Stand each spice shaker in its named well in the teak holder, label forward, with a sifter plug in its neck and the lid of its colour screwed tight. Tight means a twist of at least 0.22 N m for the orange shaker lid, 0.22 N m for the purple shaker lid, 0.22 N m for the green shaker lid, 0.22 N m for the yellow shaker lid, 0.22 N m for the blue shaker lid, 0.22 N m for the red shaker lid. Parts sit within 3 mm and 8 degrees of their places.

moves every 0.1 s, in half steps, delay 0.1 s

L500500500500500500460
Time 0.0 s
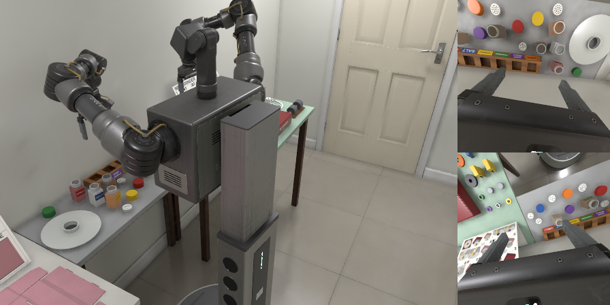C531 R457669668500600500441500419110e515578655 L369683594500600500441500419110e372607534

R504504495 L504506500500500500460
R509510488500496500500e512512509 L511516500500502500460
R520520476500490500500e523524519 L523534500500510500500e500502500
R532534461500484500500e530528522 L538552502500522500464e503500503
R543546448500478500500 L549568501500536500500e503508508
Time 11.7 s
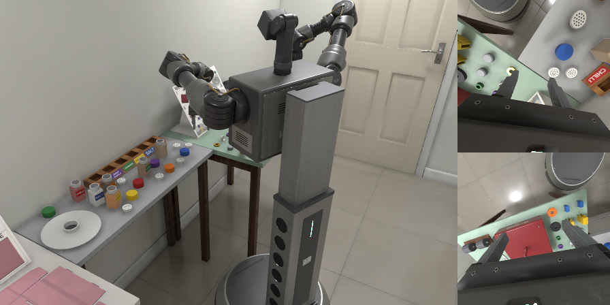C531 R575688697500600500441500419110e629588695 L463724679501600499403501523060e446627627

L436568523502562501500e508562507
L444562519501550503500e511570506
L459548512501528503500e509558504
L478532507502514501500e507538505
L492516503e503516503
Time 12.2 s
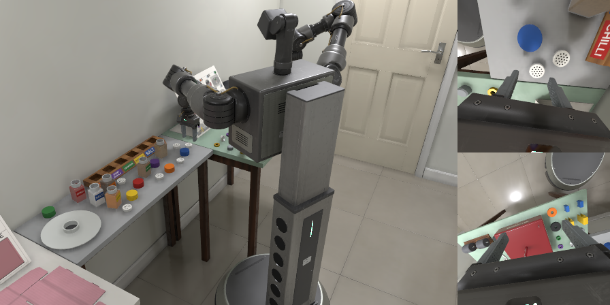C531 R575688697500600500441500419110e629588696 L449740684500600500421500561060e449642628

Le500508500
hold
hold
hold
hold
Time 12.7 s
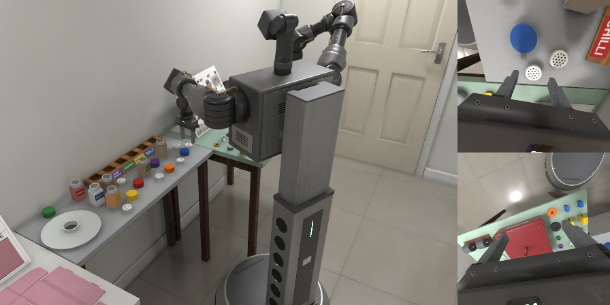C531 R575688697500600500441500419110e629588695 L449741684500600501422500562060e449643628

hold
L501506498
L501516498
L498526499
L498530499
L500526500
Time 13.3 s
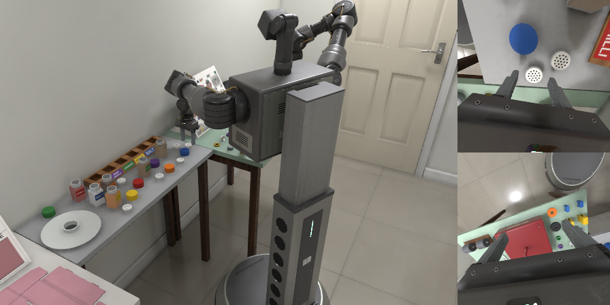C531 R575688697500600500441500419110e629588695 L449745684500600500422500562060e450646628

L500518500
L500508500
hold
hold
L500500500498500499462
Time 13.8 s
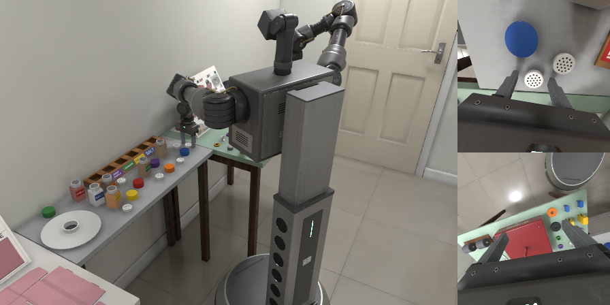C531 R575688697500600500441500419110e629588695 L449748684500600501422500562060e451648629

hold
L500500500500500500500
hold
hold
hold
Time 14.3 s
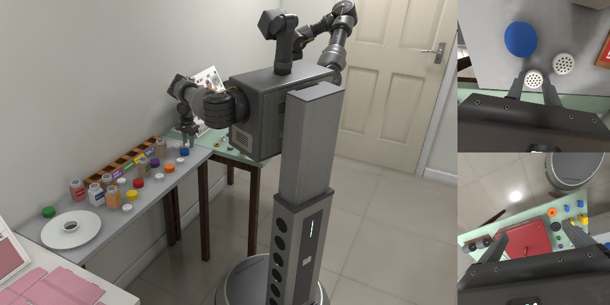C531 R575688697500600500441500419110e629588695 L449748684500600500422500562035e451649629

hold
hold
L497488492
L489474483
L471458463500498500500
L459446444500496500500
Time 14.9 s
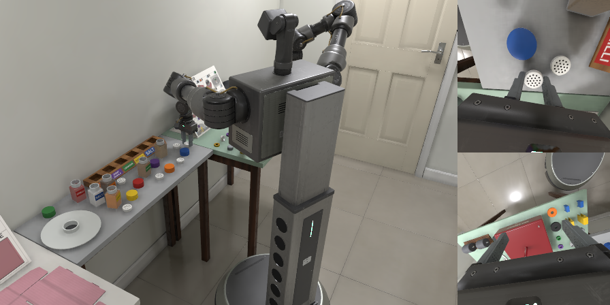C531 R575688697500600500441500419110e629588695 L446743681500600500421500562035e445644626

L448436429500492500500
L446436424498490499500
L443438420498488499500
L443442420498486499500
L439448417498486499500
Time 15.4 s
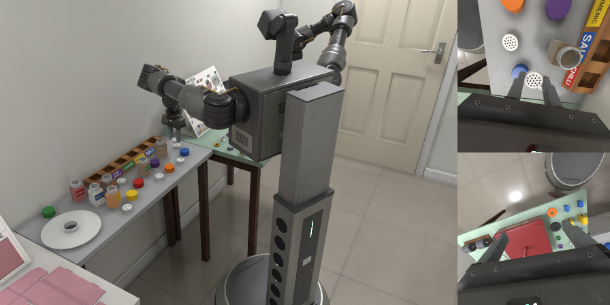C531 R575688697500600500441500419110e629588695 L432727662499600501416499554035e422630608

L436452414498484499500
L435460411498484499500
L434468409498484499500
L434478409500482500500
L432486408500482500500e459488405
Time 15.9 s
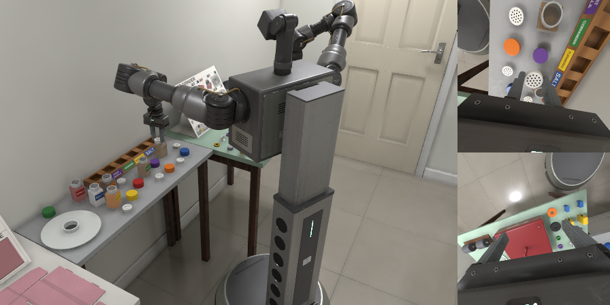C531 R575688697500600500441500419110e629588695 L415718639500600500409499541035e406623584

L430492407500482500500e466490408
L432496408498484499500
L432498408498484499500
L432500408500484500500
L431500405500484500500
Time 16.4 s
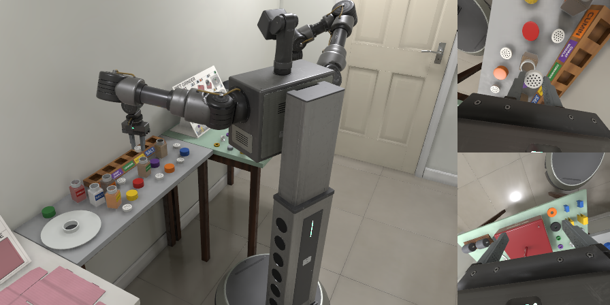C531 R575688697500600500441500419110e629588695 L397717615500600500404500527035e399623560

L433500406500486500500e492500414
L432500408500488500500
L434504409500488500500
L435508413499490502500
L442516422499492502500
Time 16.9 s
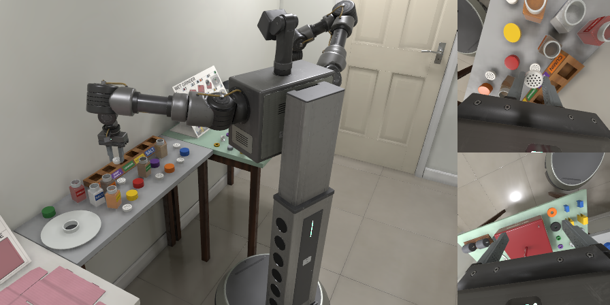C531 R575688697500600500441500419110e629588695 L379718592500600500401500516035e397625539

L459520446
L478522468
L492512488
L497504497
hold
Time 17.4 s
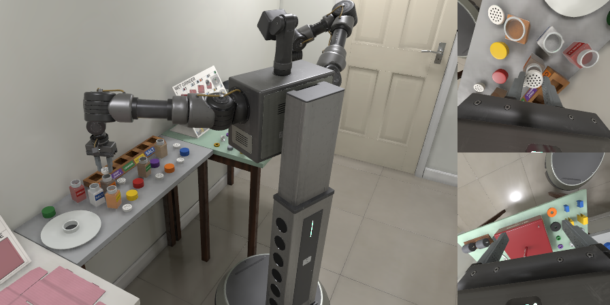C531 R575688697500600500441500419110e629588695 L373721584500600500401500515035e398627534

hold
hold
hold
hold
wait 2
L501498503
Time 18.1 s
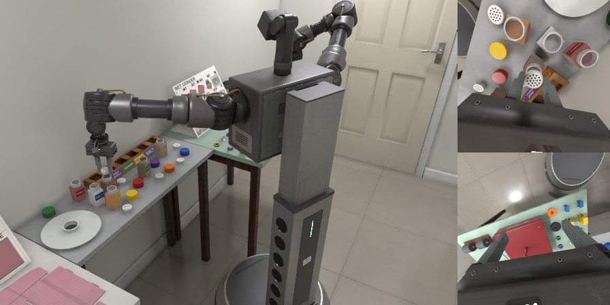C531 R575688697500600500441500419110e629588695 L373721584500600500401500515035e398627534

hold
hold
hold
L500510500
L499522502
L499526502
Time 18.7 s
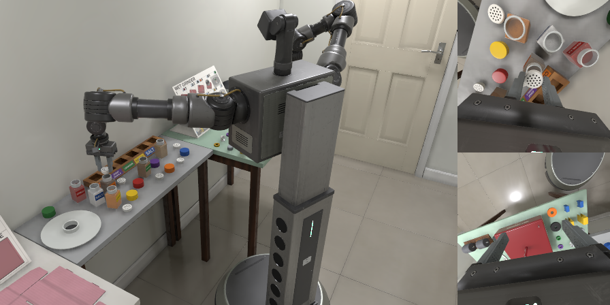C531 R575688697500600500441500419110e629588695 L373723584500600500401500515035e397628535

L499526502
L500522500
L502518501
hold
L500504500
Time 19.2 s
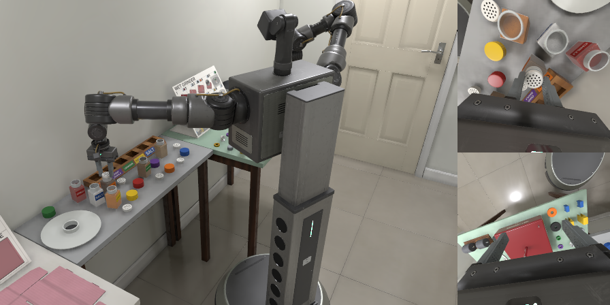C531 R575688697500600500441500419110e629588695 L373728584500600500401500515035e397631536

hold
hold
L500500500
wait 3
L500500500500500500525
hold
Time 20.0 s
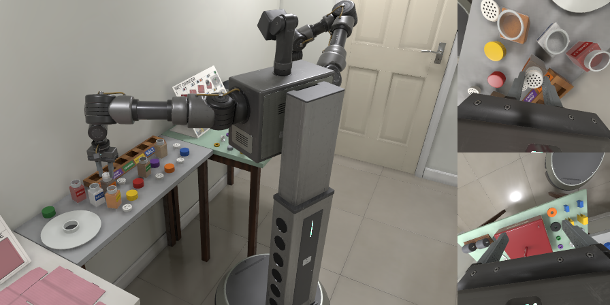C531 R575688697500600500441500419110e629588695 L373728584500600500401500515035e397631536

hold
hold
L500500500
hold
L500496500
L502484501
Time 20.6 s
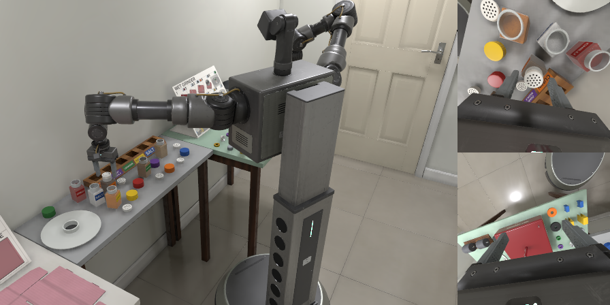C531 R575688697500600500441500419110e629588695 L373728584500600500401500515060e397630536

L508470507500496500500
L518454515498488499500
L533446525498476499500
L550452538500462500500
L564464550500450500500
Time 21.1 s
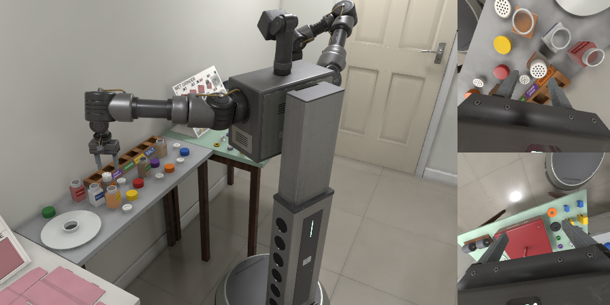C531 R575688697500600500441500419110e629588695 L378718588500600500400500502060e397626536

L575478561500440500500e498486538
L582490565501436498500e499490553
L586500567501440498500
L586510567501450498500
L584520566500470500500
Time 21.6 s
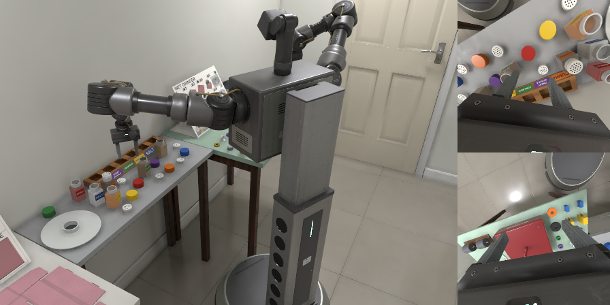C531 R575688697500600500441500419110e629588695 L398715604500600500412500452060e397625549

L583530564
L579542562501498498500e511520583
L574554558e513528580
L567566553e517538579
L561572547
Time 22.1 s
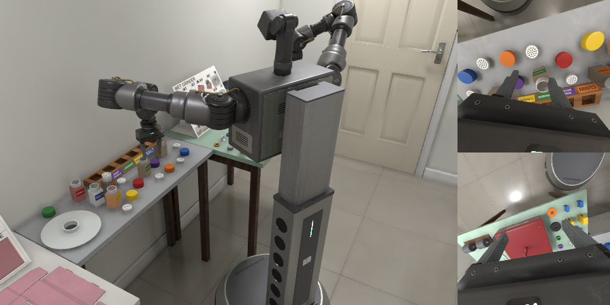C531 R575688697500600500441500419110e629588695 L419725620500600500417500445060e401632571

L555572542
L546562537
L530546522
L517528513
L507512505
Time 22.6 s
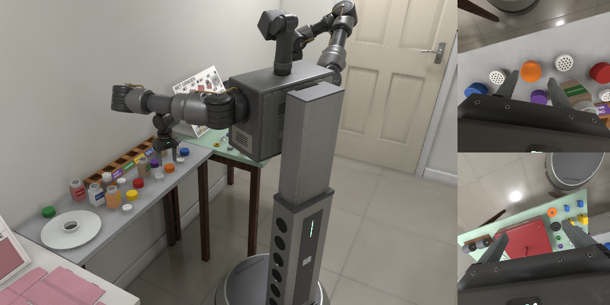C531 R575688697500600500441500419110e629588695 L431741629500600500417500444060e405642583

hold
hold
hold
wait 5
L499500497
hold
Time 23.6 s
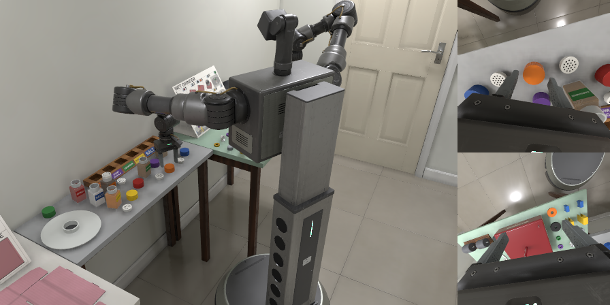C531 R575688697500600500441500419110e629588695 L431742629500600500417500445060e405643583

hold
hold
L501506498
L501514498
L501524498
L500530500
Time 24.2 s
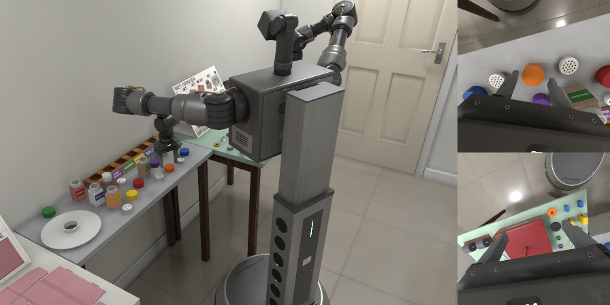C531 R575688697500600500441500419110e629588695 L431744629500600500417500445060e405645583

L500526500
L500518500
L500510500
hold
hold
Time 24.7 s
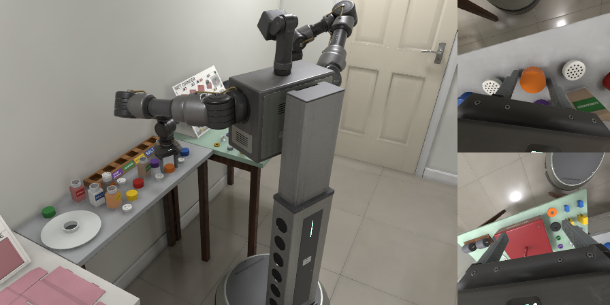C531 R575688697500600500441500419110e629588695 L431749629500600500417500445060e406648583

L500500500500498500473
hold
L501498498500500500500
hold
L500500500
hold
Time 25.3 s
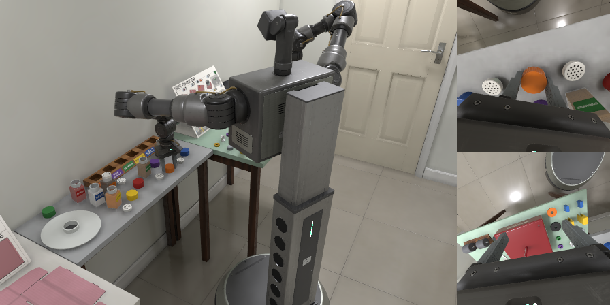C531 R575688697500600500441500419110e629588695 L431749629500600500417500444046e406648583

hold
hold
L501484498
L498466495e495472496
L490444486500494500500e488458481
L482432469500488500500e481452461
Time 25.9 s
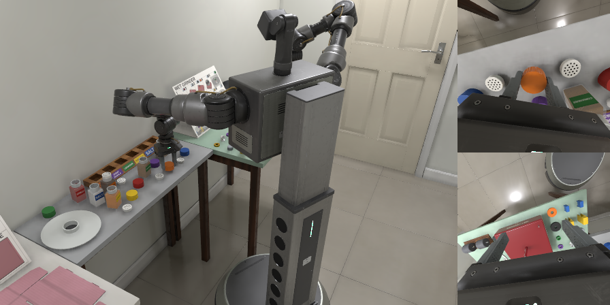C531 R575688697500600500441500419110e629588695 L430743627500600500418500443046e405643581

L468434449500482500500e474456439
L457444428498476499500e472462417
L447458414498470499500e474472400
L439468408500466500500e477480386
L432478410500464500500e486484390
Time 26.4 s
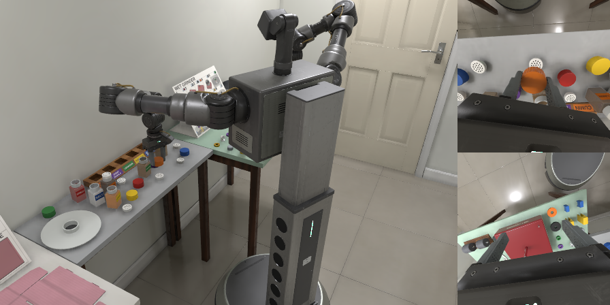C531 R575688697500600500441500419110e629588695 L418729609500600500433500426046e398634559

L422478417500464500500e493486395
L414478427498464499500
L406478437497464501500
L400480449499466502500
L393480460499468502500
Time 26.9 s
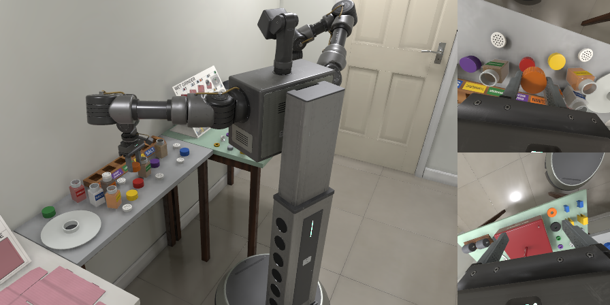C531 R575688697500600500441500419110e629588696 L395724591500600500460500408046e397631536

L396482465500474500500
L404486470500480500500
L428492477499488502500
L454498487499494502500
L479500494
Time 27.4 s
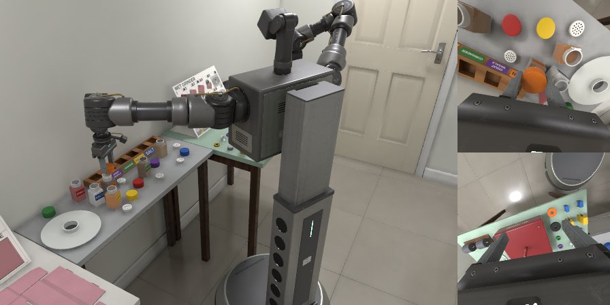C531 R575688697500600500441500419110e629588696 L374721584501600500476500403046e397631533

hold
L500500500
hold
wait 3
L500512500
L500524500
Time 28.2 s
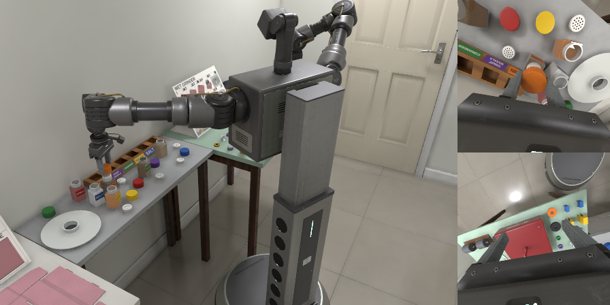C531 R575688697500600500441500419110e629588696 L373721584500600500476500403046e397632533

L500532500e498506506
L500532500
L500530500
L500524500
L500514500
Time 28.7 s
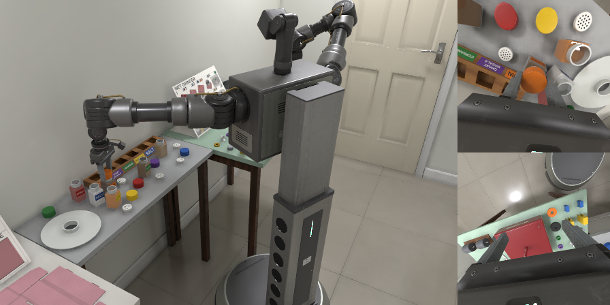C531 R575688697500600500441500419110e629588696 L373729584500600500475500403046e397634535

hold
hold
hold
L498512499500528500500
L498512499500560500500
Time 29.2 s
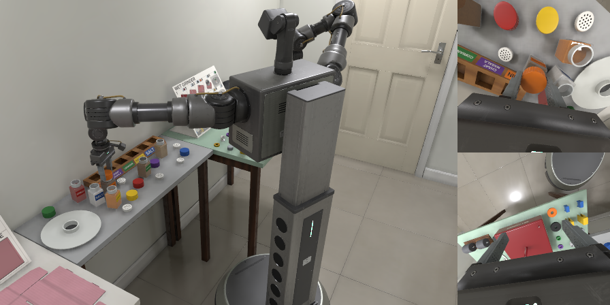C531 R576688697500600500441500419110e629588696 L373729584500600500474500403046e397634535

L498512499500588500500
L498512499499606502500e502490507
Re501502496 L500512500499616502500e499488508
L500512500500618500500
L500512500498618499500
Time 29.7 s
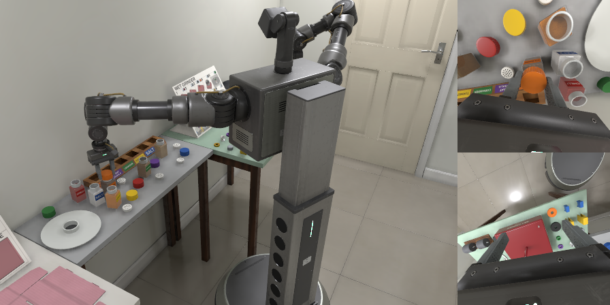C531 R576688697500600500441500419110e629588695 L373729584500600500410500457046e397632536

L498512499498618499500
L499512497500618500500e500506500
L499512497500616500500e500512496
L501512498499616502500
L500512500499618502500e500510500
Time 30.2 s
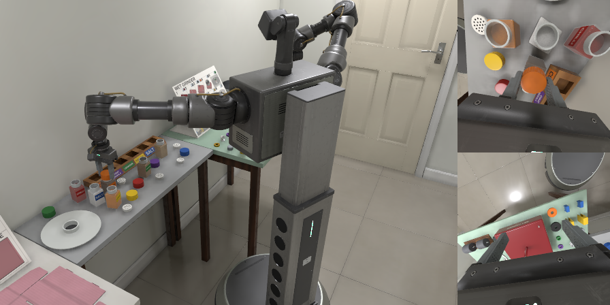C531 R576688697500600500441500419110e629588695 L373729584500600500418500557046e397631536

L500512500500618500500e500508500
L499514497500618500500
L499512497500618500500
L501512498500616500500
L501512498500618500500e499504497
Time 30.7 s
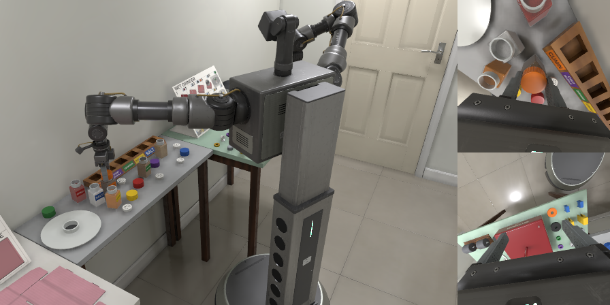C531 R576688697500600500441500419110e630588695 L373729585500600500508500600046e397631537

L501512498500618500500e500514496
L499512497500616500500e500508496
L501512498500618500500e501506503
L501512496500618500500e501504498
L500512496500618500500
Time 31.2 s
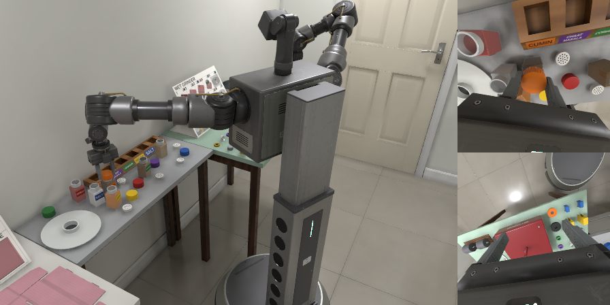C531 R576688697500600500441500419110e629588695 L373729585499600500590501543046e397632536

L500512496501618498500e501508498
L500512496498618499500e500506504
L500512496498618499500
L500512496498616499500
L500510496498600499500
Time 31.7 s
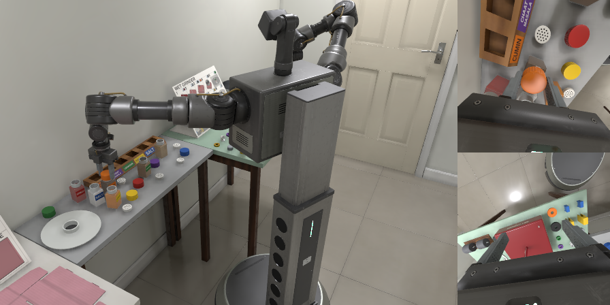C531 R576688697500600500441500419110e629588695 L373729585499600500582501443046e397631537

L500508496498578499500
L500506496498546499500
L500504496
hold
hold
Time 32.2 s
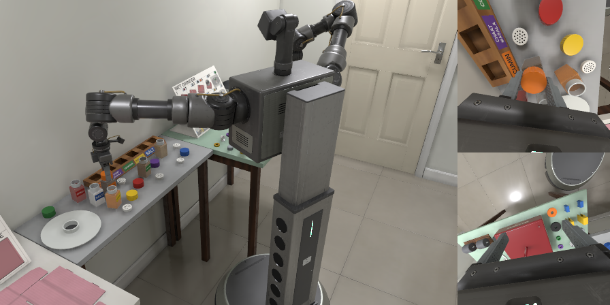C531 R575688697500600500441500419110e629588695 L373729585500600500548500412046e397630537

hold
hold
hold
L500500500500500500500
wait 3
L500500500500500500514
L500500500500500500510
hold
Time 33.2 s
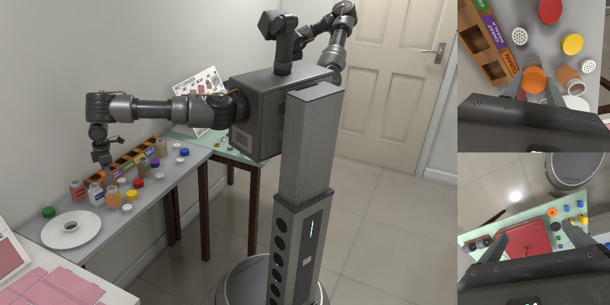C531 R575688697500600500441500419110e629588695 L373729585500600500548500412046e397630537

hold
L500500500500490500500
L501500498500466500500
L499500497500436500500
L499498497500412500500
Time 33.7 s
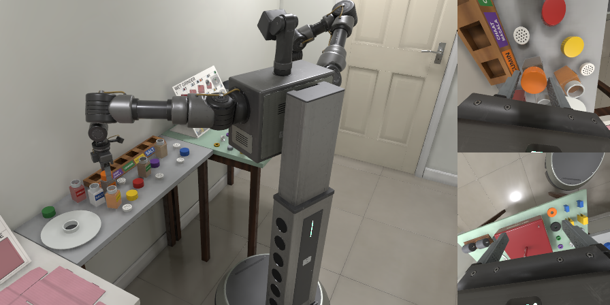C531 R575688697500600500441500419110e629588695 L373729585500600500561500421056e397631536

L501498498500394500500
L500498500500388500500
L500500500500388500500
L500500500500388500500e499506497
L502502501500388500500
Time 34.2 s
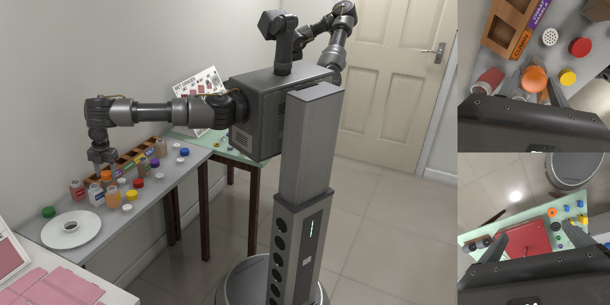C531 R575688697500600500441500419110e629588695 L373729584500600500600500504056e397634535

L501500503500388500500
L500500500500388500500
L498500499500388500500
L501500498500388500500
L501500498500388500500e499504497
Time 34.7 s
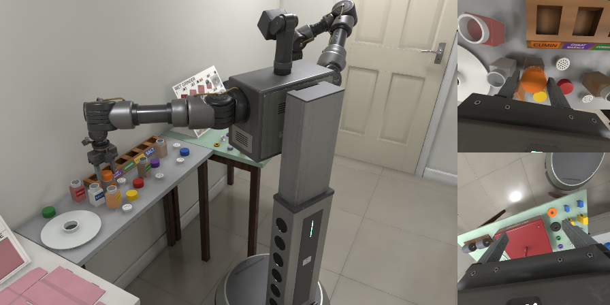C531 R575688697500600500441500419110e629588695 L373729585500600500549500587056e397637534

L500500500500388500500
L499500502500390500500
L500500500500388500500
L500500500500388500500
L502500501500388500500
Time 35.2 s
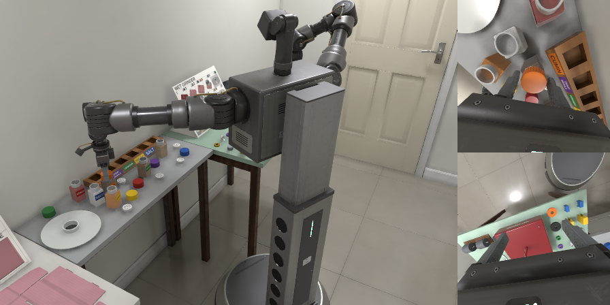C531 R575688697500600500441500419110e629588695 L373729584500600500452500588056e397639533

L502500501500388500500e496494505
L500500500500388500500
L500498500500388500500
L500500500500388500500e500500500
L500500500500388500500
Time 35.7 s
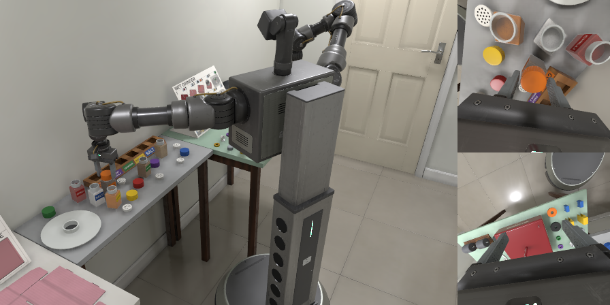C531 R575688697500600500441500419110e629588695 L373729585500600500400500506056e397639533

L500500500500388500500e499498502
L501500498500388500500
L499498502500388500500e498492506
L500500500500386500500
L499500502500396500500
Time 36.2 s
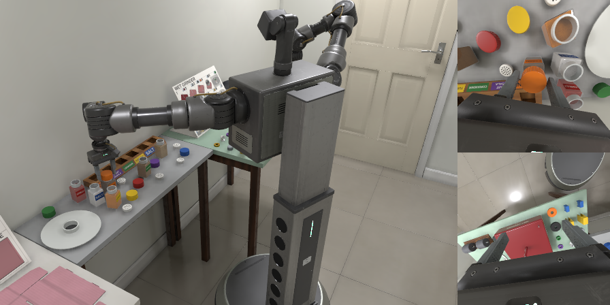C531 R575688697500600500441500419110e629588695 L373729585500600500442500418056e397638534

L503500499500412500500
L500500500500436500500
L500500500500466500500
hold
hold
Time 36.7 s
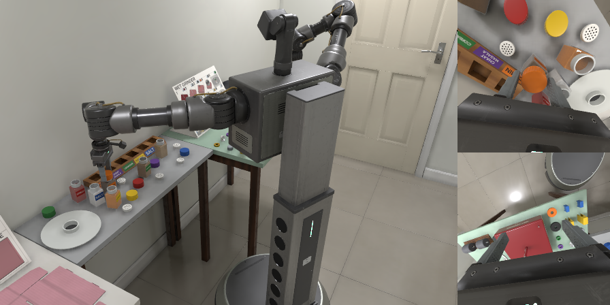C531 R575688697500600500441500419110e629588695 L373729585500600499497499400056e397640534

L500500500500502500477
hold
hold
hold
hold
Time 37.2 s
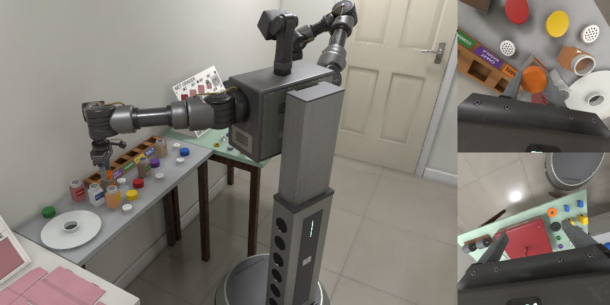C531 R575688697500600500441500419110e629588695 L373729585500600499496499400045e397640534

hold
L501506498
L501510498500504500500
L500512500500526500500e502496501
L500512500500554500500e499492504
L500512500500584500500
L500512500500604500500
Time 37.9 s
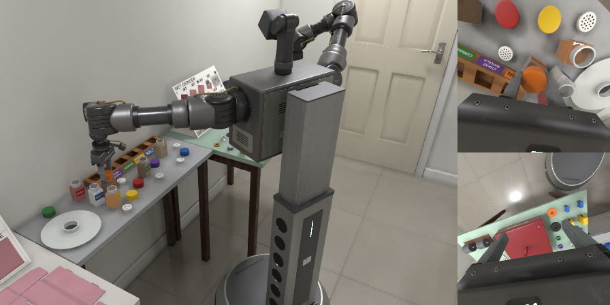C531 R576688697500600500441500419110e629588695 L373729585499600500462499408045e397639534

L500512500500612500500
L500512500500612500500
L502512501500614500500e499492502
L503512499500616500500e497488501
L503512499500614500500e497490501
